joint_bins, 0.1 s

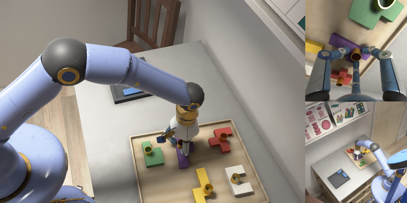R joints -5 46 -7 83 7 51 -86, 602 11 43, 0 0 -100, 13 99 0, 36, tips 0 -26 146, 22 13 146, -23 13 145. Torso joints 543. Base. Camera 393 -410 864, 15 59 -79, 97 -24 1

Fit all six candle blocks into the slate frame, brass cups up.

128 128 128 128 128 128 128 60 128 129 127 125 126 126 131 127 126 128 128 128 128
